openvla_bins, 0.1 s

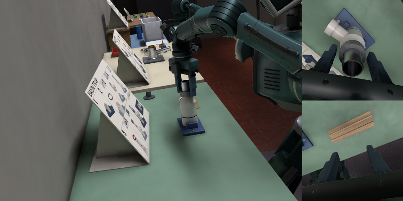R 150 -189 1527, 15 93 34, 12 -35 93, 56. L 127 -34 1297, 14 93 34, 59 20 -78, 61. Base. Camera 569, -15 -93 -34

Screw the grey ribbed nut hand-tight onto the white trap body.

128 128 128 128 128 128 129 128 128 128 130 140 132 93 128 128 128
